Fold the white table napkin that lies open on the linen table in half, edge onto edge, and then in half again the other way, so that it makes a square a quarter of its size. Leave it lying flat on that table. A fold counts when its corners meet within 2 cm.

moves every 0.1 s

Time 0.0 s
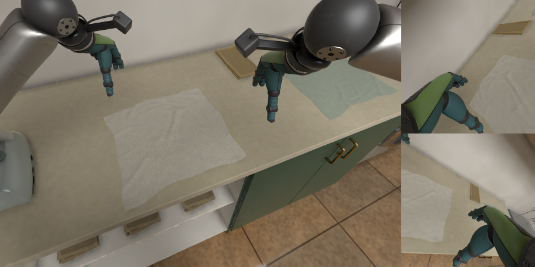C550 R534577339499600501495499600096t515488623i521606624m504606625r487607622l472604602e617548292 L444581365500600500504500400096t515512623i521394624m504394625r487393622l472396602e385575294

Lr500501500
R496505506500498500500t500506501i500494501m500494500r500494500l500496502 L500505497500498500500t500494501i500506501m500506500r500506500l500504502
R491513517500496500500t500511501i500489501m500488500r500488500l500491504 L499513492500495500500t500489501i500511501m500512500r500512500l500509504
R486520526500494500500t500511501i500488501m500488500r500488500 L499521487500493500500t500488501i500512501m500512500r500512500
R483525531500492500500t500512500i500488500m500488500r500488500 L499526485500492500500t500487500i500512500m500512500r500512500
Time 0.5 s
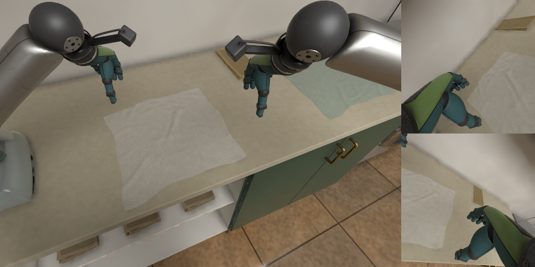C550 R529583347500600500488499599080t515499624i521593626m504594625r488594622l472596606e614551295 L443588361500600501512501401079t515500624i521407626m504406625r488406622l472404606e384578292

R482529533500491500500t500512500i500489500m500488500r500488500l501494503 L499528484499491500500t500488500i500511500m500512500r500512500l501506503
R483531532500491500500t500512500i500489500m500488500r500488500l501490503 L499529485499490500500t500488500i500511500m500512500r500512500l501510503
R483531531500491500500t500512500i500489500m500488500r500488500l501485502 L499529485500490500500t500488500i500511500m500512500r500512500l501515502
R484532530500491500500t500501500i500498500m500497500r500495500l500490501e484513511 L499529486500491501500t500499500i500501500m500500499r500505500l500510501
R484533530500491501500t501511499i500495499m500498499r500495500l500493500e484513510 L499529487499491501500t500489499i500505500m500502500r500504500l500506500
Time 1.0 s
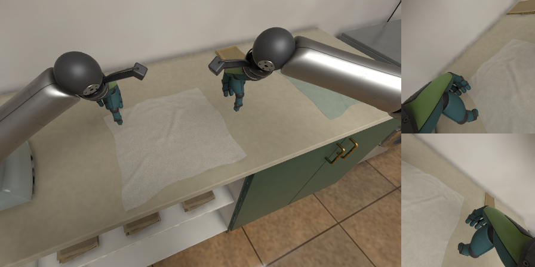C550 R520600364500600499471501596052t515513624i521580626m504580625r488579622l473581609e605560302 L443604353500600500530500405052t515486624i521420626m504419625r488421622l473419609e382586286

R485535529501492501500t500501500i500497500m500497500l500498500e482515510 L499530487499492500500t499500500m500503500r500502500
R485535528501492500500t500503500i500495500m500495500r500496500l500497500 L499531488500493500500t500497500i500505500r500504500l500504500
R485537526500493500500t499501500r500498500l500498500 L499531489500493500500t500499500i500503500m500505500
R488533522500494500500t500514498i500494499m500498499 L500527491500494500500t501488499i500507499m500502500
R491528518501495500500t502527494i500487498m500495499 L500522493500495500500t502475494i500513497m500505498
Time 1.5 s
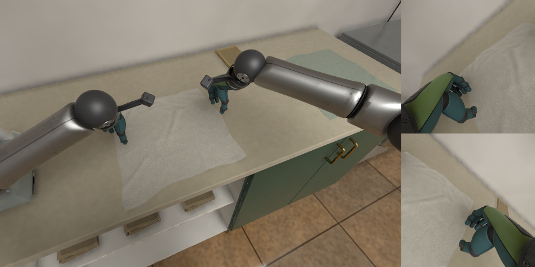C550 R513619378501600499458502591034t515525623i521572625m504575625r488575622l473577609e594568307 L442620347500600500542500409035t515476624i521428625m504425625r488425622l473423609e382593280

R494518511501497501500t500502500i500498500m500499500 L500514496t500497500i500502500m500502500
R497508505t499489502i500505501 L500506498t499509502i500495501m500500501
R500501501t499484503m500502501 L500501500t499515503e499497501
Lm500499500
hold
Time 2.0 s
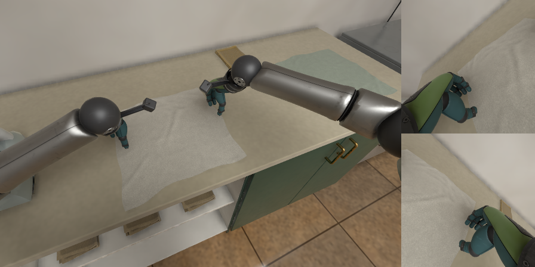C550 R511622380500600499456501590040t515520624i521574626m504574625r488575622l473577609e592571308 L442622347500600500544500410039t515480625i521426625m504426625r488425622l473423609e382594279

hold
R498508502 L499506500
R496521504 L499516500
R495526504 L499520500
R497522502e494507501 L500518499
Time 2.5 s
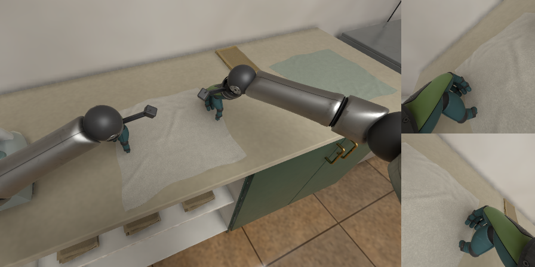C550 R510631381500600499456501590040t515519624i521574626m504574625r488575622l473577609e589575308 L442629347500600499544499410040t515481625i521426625m504425625r488425622l473423609e381596278

R499516501 L501516499
R500513500 L500514500
R500510500 L500510500
R500505500 L500504500
hold
L500501500
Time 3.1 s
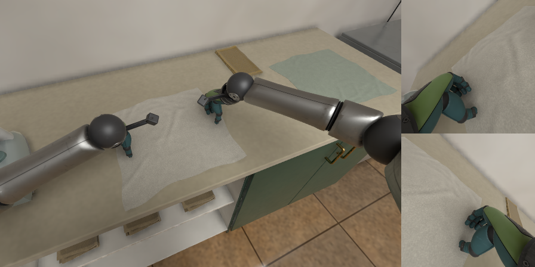C550 R510635382499600500457500590040t515519624i521573625m504574625r488575622l473577609e588577308 L442634347500600500544500410040t515481624i521426625m504425625r488425622l473423609e382598276

Li500499500
hold
Ri500502500
hold
Rm500502500
Rm500502501 L500501501
hold
Ri500502501
hold
Rm500502501
L500502500
L500504500
L500505500
Rm500502501
Ri501503500 Li501498500
hold
L500505500
Ri500502500r500499500 Lt500499500r500501500
Rt500505500i500496500m500496500r500495500l500495500 Lt500495500i500504500m500504500r500505500l500505500
R500504499m500495500
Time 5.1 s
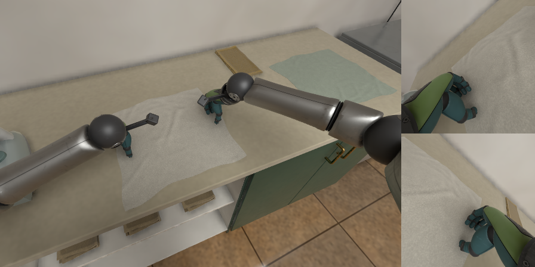C550 R510635382500600500457500590037t515521624i521573625m504573625r488572622l473574609e588577308 L442634347501600500544500410038t515481625i521427625m504427625r488428622l473426609e382598276

Ri500495500r500495500 Lm500504500r500505500l500505500
Rt500504500i500495500m500495500r500495500l500495500 Lt501494500i500504501m500504501r500505500l500505500
R500504500500500499500t500504500m500495500r500495500l500495500 Lm500504501r500505500l500505500
Rt500504500i500495500r500495500l500495500 Lt501494500i500505500m500505500r500505500l500505500
Rt500505500i500495500m500495500r500495500l500495500 Lt500494500i500507500m500505500r500505500l500505500
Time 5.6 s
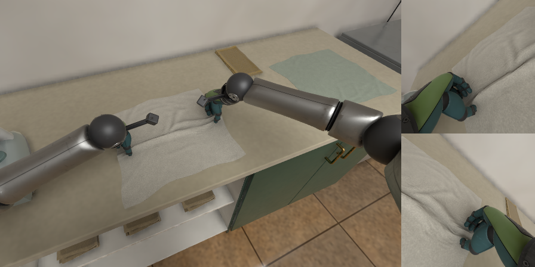C550 R510635382500600500457500590026t515525625i521567625m504565625r488565622l473567609e588577308 L442634347501600500544500410027t515476625i521432626m504434625r488436622l472434609e382598276

Rt500505500i500495500m500495500r500495500l500495500 L500505499t500494500m500506500r500505500l500505500
Rt500505500i500495500m500495500r500494500l500495500 Lt500494500i500506500m500505500r500505500l500505500
Rt500506500i500495500m500495500r500494500l500495500 Lt500493500i500507500m500506500r500505500l500505500
R501504500t500507500i500495500m500495500r500494500l500495500 Lt500492500i500507500m500506500r500505500l500505500
Rt500507499i500495500m500495500r500494500l500495500 Lt500491499i500507499m500505500r500505500l500506500
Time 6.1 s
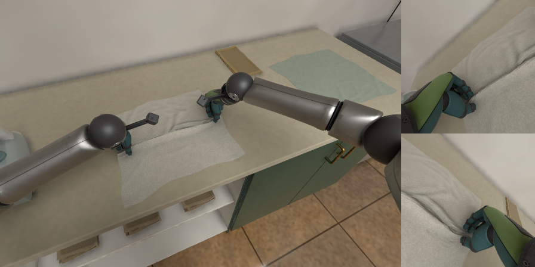C550 R510635382500600500457500590014t515530625i521559625m504557625r488556622l472559609e588576308 L442634347501600500543499410014t515471626i521442626m504443626r488444622l472442609e382598276

Rt500508499i500495500m500495500r500494500l500495500 Lt500490499i500507500m500506500r500505500l500506500
Rt500508499i500495500m500495500r500494500l500495500 L498506501500500501500t500489499i500506500m500506500r500506500l500506500
R500504500i500495500m500495500r500494500l500494500 Lt500490499i500507499m500506500r500506500l501506500
Rt500505500i500494500m500495500l500494500 Lt500490499i500506498m500506499r500506500
Rt500504500i500494499m500495500 Lt500489498
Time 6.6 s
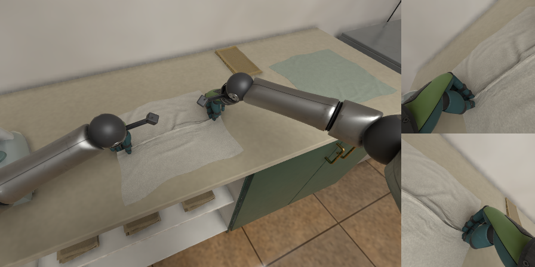C550 R510635382500600501457499590000t515538625i521552626m504550626r487547622l472551610e588577308 L442634347501600500543499410000t515465626i521451625m504451625r487452622l473450610e382598276

Rt500505500i500493499m500495500 Lt500488498
R501502500t500506500 L499503500i499501500m500501500l500501500
R501498499t501511496i499494498m500497498 L499500500t502476491i498510496m500505497
R501491499499500500500t503528488i498486494m501491495 L499492501t504463482i497519492m501509495
R500482500t505541478i497478489m501488493 L499483501t506455474i497524488m501512493
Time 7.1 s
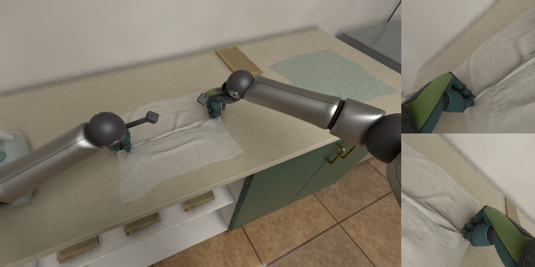C550 R510632381500600500457500590000t515546623i523547625m505547625r488547622l472549609e589576308 L442631347500600499543499410000t515462626i522450626m505452625r487453622l473451609e382597276

R500478501t506538478i496477488m501489494 L500478500
R500479500i496480489 L500478500e499490507
R500484500 L500484500
Ri497480489 L500493500
R500499500t502494502i500504501m500503500r500504500l500504500
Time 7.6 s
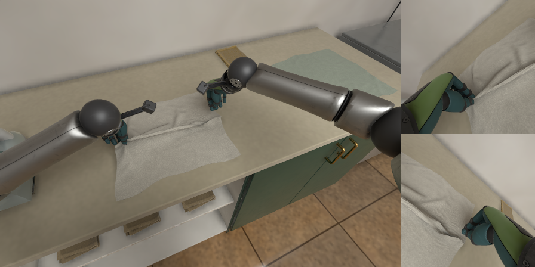C550 R510624382500600500457500590000t513548622i521546624m504547625r488547622l472549609e590572308 L442624346500600500543500410000t515460625i522449626m505451626r488453622l473451609e381594279

hold
Rt503499501i499500500m501501500
Rt504518492i498488495m501495497
Rt503514494i499490496m500496498
Rt502503498i500496498m500499499
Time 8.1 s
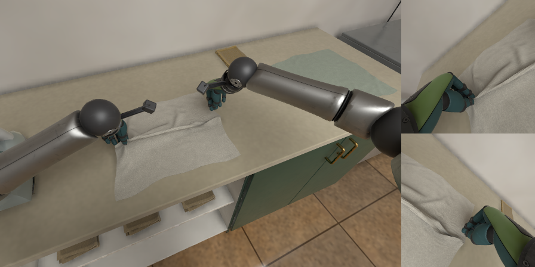C550 R510624382500600500457500590000t513549622i522549625m503550626r488551622l472553609e590572308 L442624347500600500543500410000t515460625i522449626m505451626r488453622l473451609e381594279

Rt502498500i500499500m500500499
Rt501495500i500501500m500501500
Rt501497500
Ri501500500
R500500501t500494501i501503501m499504501r500503500l500503500 L501505498
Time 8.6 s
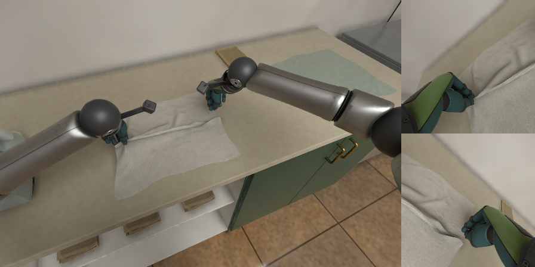C550 R510624382500600500457500590000t513547621i523551625m503551625r488551622l472553609e590572308 L442624347500600500543500410000t515460625i522449626m505451626r488453622l473451609e381594279

R499500502t500483502i501513502m499512502r500511500l499510501 L502513495
R498500503t500473502i502524502m499518501r500523501l499518501 L503518493
R498501504t500476501i500520501m500517500r500517500l500516500 L503518493
R498501504t500486500i499513499m501514499r500509499 L503513495
R498501503t501495500i498505498r500505499l501508499 L502508497
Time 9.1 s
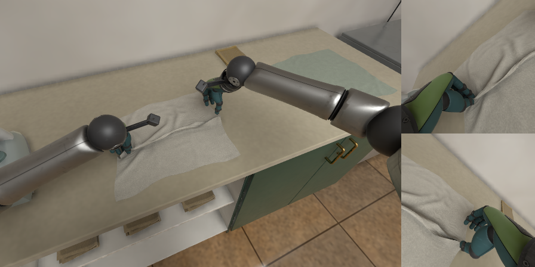C550 R509625383500600500457500590040t513519623i523574627m503573626r487571622l472572610e588572309 L444632343500600500543500410000t515460625i522449626m505451626r488453622l473451609e381597276

R499501502l501505499
Ri499500500m501501500
Ri499499500
hold
Rt501501501i499499499m500499499
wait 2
L500500499
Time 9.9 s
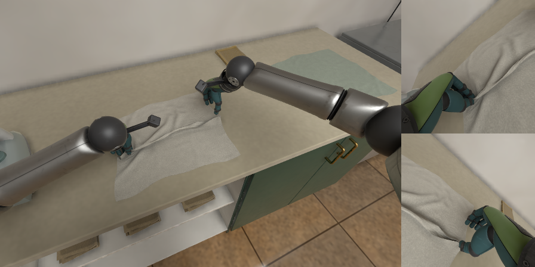C550 R509625384500600500457500590040t515519624i521574625m504574625r487575622l472577609e587572309 L444632343500600500543500410000t515460625i522449626m505451626r488453622l473451609e382598276

hold
L500500500
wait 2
R499500502 Lt505460477i496523488m500512493r500499500l499499500
R498501505 L500499500t503476488i498508496m499501497r499492501l499495500
R497501506 Lt501505498i499489500m499489499r499481502l498481501
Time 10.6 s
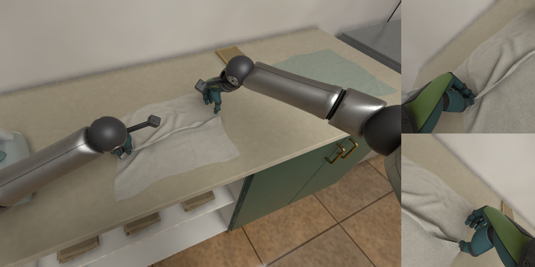C550 R508625385500600500457500590040t515519625i521574625m504574625r487575622l472577609e587572310 L444632343500600500543500410000t515459625i522448626m506450625r487451622l472450609e382598276

R497501506 L500498500t500521499i499481500m498478500r500472501l500475500
R496501506 L500497500t500526500i499478499m500480500r500480500
R496501506 L500496500t499519501i499485499m500485500r501490498
R497501506 L500495500t500507500i500494499m500494500l501495499
R497501507 L500493501
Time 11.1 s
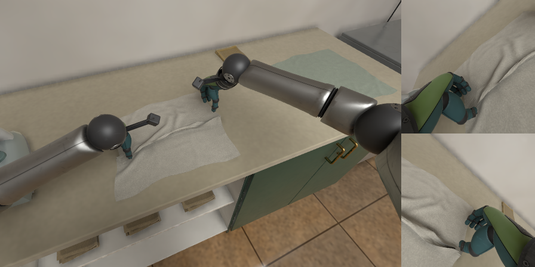C550 R507625388500600499457501590040t515519625i521574625m504574625r487575622l472577609e583572311 L444631343500600500543500410040t515481624i521426625m504427625r487426622l472425609e382597276

R496502507 L498488505t500499500
R496502507 L495485512
R497504508 L489491522
R496506508e490498503 L485499529
R496509508 L484508530
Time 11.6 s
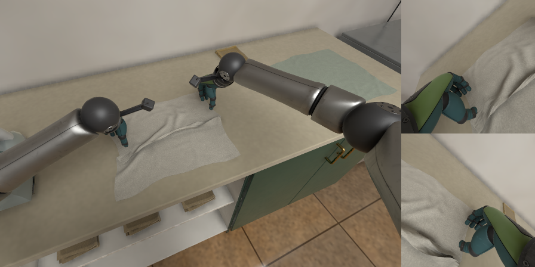C550 R505628392500600499457501590040t515519625i521574625m504574625r487575622l472577609e578573312 L439626352500600499543499410040t515481624i521425625m504426625r488426622l472423609e382595279

R497511507 L487515525
R498515504 L493517514e501501500
R499515502 L497516505500500500500
R500513500 L499512500
R500508500 L500509500
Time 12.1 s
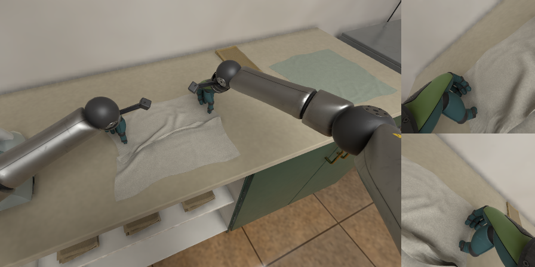C550 R504635394500600499456501590040t515519625i521574625m504574625r487575622l472577609e575576312 L436633359500600499543499410040t515481624i521425625m504426625r488426622l472423609e383595279

R499504504 L498505505
R496503508 L494503510i500500501
R493503515 L490503519i500499501
R490503520m501501501 L487503526i500498501m500499501
R489502523i500502501 L485503529
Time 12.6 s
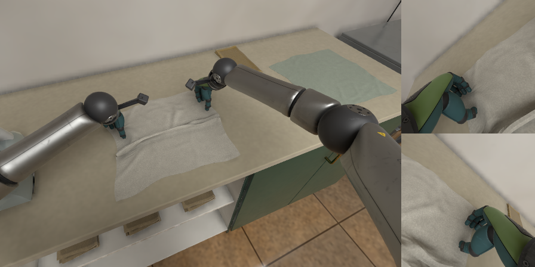C550 R501635400500600499456501590040t515518625i521573625m504574625r487575622l472577609e566576314 L432634367500600500543500410038t515481624i521429625m504426625r488426622l472423609e384595282

R489502523t500501500 L485504527i500496501
R491502518 L488504521i500495501
R494502511 L492503514
R498497506i500503500 L497498507i500494500m500498500
R500490501m499502501 L499492502i500495500
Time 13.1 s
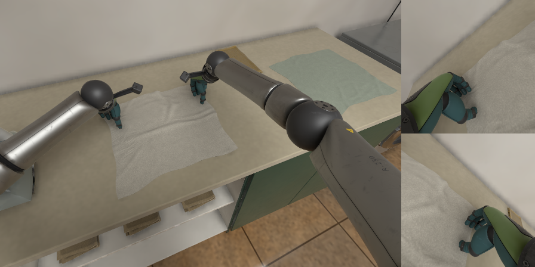C550 R497635408500600499457501590040t515519625i521574626m505574625r487575622l472577609e552574315 L427634377500600500543500410039t515481624i521427626m504426625r488426622l472423609e386594285

R503481494i500501500m499501500 L504481493i500498500e495492501
R508476485i500499500m499500500 L509475482i500502500m500501500e492491498
R514480472e550491498 L516480470i500503500m500501500e491496493
R518488463m500499500e556494493 L520487461e491500490
R518495463 L519494462
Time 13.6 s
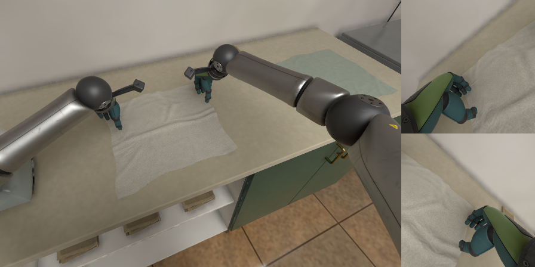C550 R502625397500600500457500590041t515519625i521575626m504575626r487575622l472577609e573570314 L433624365500600500543500410040t515481624i521425625m504426625r488426622l472423609e383591283

R513498472 L514498471
R507500485 L508500484
hold
hold
R500500500
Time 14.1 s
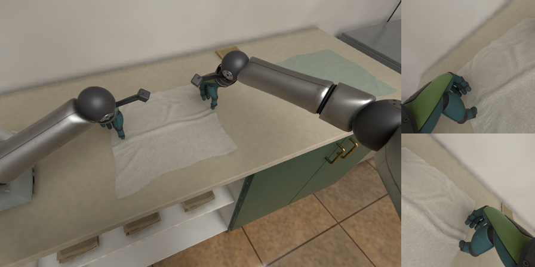C550 R506624389500600500457500590040t515519625i521575626m504574626r487575622l472577609e582571311 L437623356500600499543499410040t515481624i521426625m504426625r488426622l472423609e382592281

R500502500 L500501500
R496511499 L499508498500501500500
R493520499500501500500 L497516496
R495520499 L497518497500501500500
R498517500 L499516498
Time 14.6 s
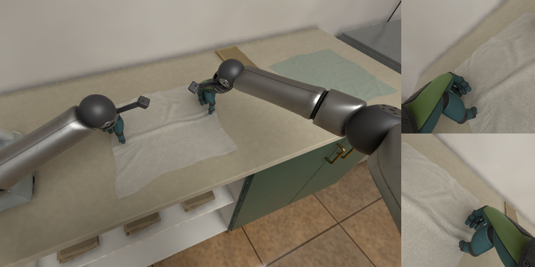C550 R504630389500600500457500590040t515519625i521575626m504574626r487575622l472577609e580574311 L436628355500600499542499409040t515481624i521426625m504426625r488426622l472423609e381594278

R499515500 L500514499
R499512500 L500513500
R500508500 L500509500
R501506499
hold
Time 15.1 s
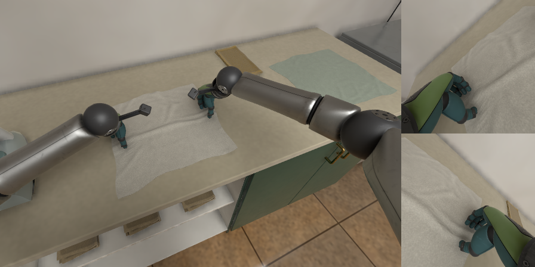C550 R504635389500600500457500590040t515519625i521574625m504574625r487575622l472577609e579577311 L436634355500600500542500409040t515481624i521426625m504426625r488426622l472423609e381596277

hold
R501505499t500505500i500495500m500495500r500495500l500494500 L500502500t500496500i500505500m500505500r500505500l500506500
R501504499 L500503500
Rt500505500i500494500m500495500r500495500l500494500 Lt500496500i500505500m500505500r500505500l500506500
Rt500505500i500494500m500495500r500495500l500495500 Lt500497500i500505500m500505500r500505500l500505500
Rt500505500i500494500m500495500r500495500l500495500 Lt500497500i500505500m500505500r500505500l500505500
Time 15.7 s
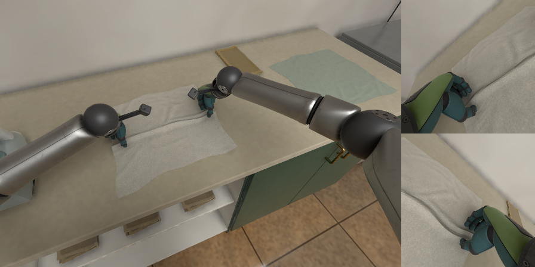C550 R504635389500600500457500590030t515524625i521569626m504568625r487569622l472570609e579577311 L436634355500600500542500409031t515477624i521430625m504432625r488432622l472430609e381596277

Rt500505500i500494500m500495500r500495500l500495500 Lt500497500i500505500m500505500r500505500l500505500
Rt500506500i500494500m500495500r500495500l500495500 Lt500496500i500505500m500505500r500505500l500505500
R501504500t500506500i500494500m500495500r500495500l500495500 Lt500496500i500505500m500505500r500505500l500505500
Rt500506500i500493500m500495500r500495500l500495500 Lt500496500i500506500m500505500r500505500l500505500
Rt500506500i500493500m500495500r500495500l500495500 Lt500496500i500506500m500505500r500505500l500505500
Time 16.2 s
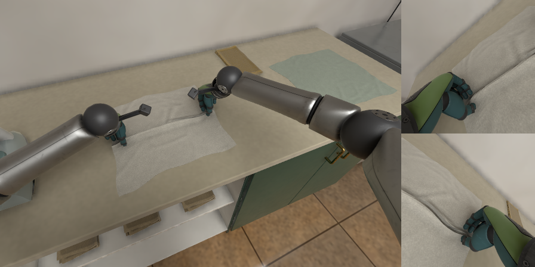C550 R504635389500600500457500590012t515532625i521559626m504559625r487560622l472561609e579577311 L436634355500600500542500409017t515471624i521438626m504440625r488441622l472439609e381596277

Rt500506500i500493500m500495500r500494500l500495500 Lt500496500i500506500m500505500r500505500l500505500
Rt500506500i500493500m500495500r500494500l500495500 Lt500496500i500506500m500505500r500506500l500505500
Rt500506500i500492499m500495500r500494500l501495500 Lt500496500i500506500m500505500r500506500l501505500
Rt500507500i500492498m500494500r500494500l501495500 Lt500495500i500507500m500505500r500506500l501505500
Rt500508499m500494500r500494500l500495500 Lt500495500i500507499m500506500r500506500l500505500
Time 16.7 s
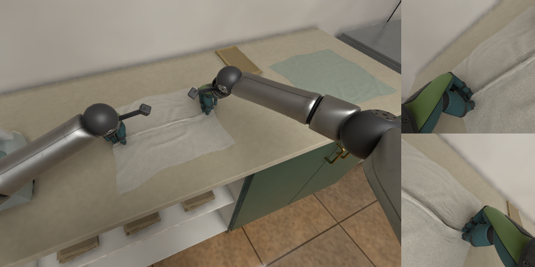C550 R504635389500600500457500590000t514538626i521551626m503552626r487551622l473553609e579577311 L436634356500600500542500409003t516465624i521446626m504448626r487449622l473447609e381596277

Rt500504499m500494500r500495500l500495500 Lt500495500i500508498m500506500l500505500
Rt502519493i499489496m501495497 Lt499495500
R502504500t504534484i498481491m501492494 Lt499494500
R502500500t506544475i496476488m502489493 L499500500t500491497i499505498m500503498
R501495500 L499495500t502476490i498514494m501507496
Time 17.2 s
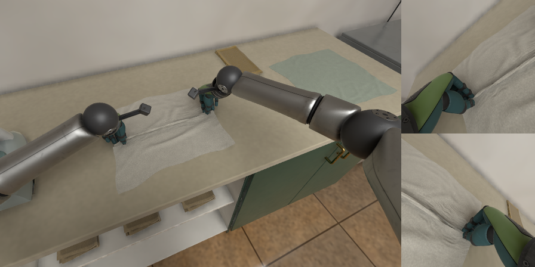C550 R504634389500600500457501590000t514542625i521550626m502549625r487547622l472549609e579576311 L436633355500600499542499409000t515462625i521449626m504452626r487453622l472451609e381596277

R501486500m503489494e502490502 L500486500t504463480i497522489m501511493
R501480500i496476487e503486503 L500479500t506459477i498525488m502512493
R500478500t507540477 L500478500
R500480500 L500480500i497524488
R500488500 L500488500
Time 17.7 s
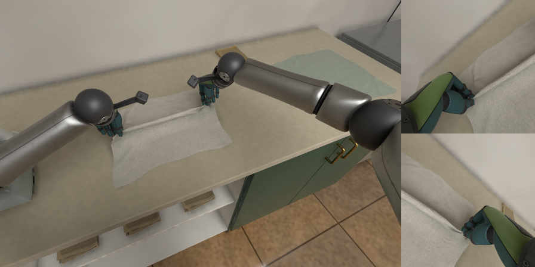C550 R504625389500600500457500591000t514546624i522552626m502550625r487547622l472549609e581571312 L436624355500600499542499409000t516461624i522449626m503454625r487453622l472451609e381593279

Lm502510494
hold
hold
hold
hold
R499508503 L498508503e499499499
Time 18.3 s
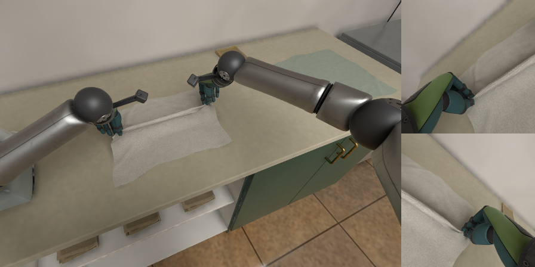C550 R504624389500600500457500590000t514546624i523552626m502550625r487547622l472549609e581571312 L436623355500600499542499409000t516460624i521449626m504454625r487453622l472451609e381593280

R497515506 L497516506e499501498
R497518507 L496518507
R497516507500500500500 L497516506
R498512505 L498512504
R499507503 L498507502
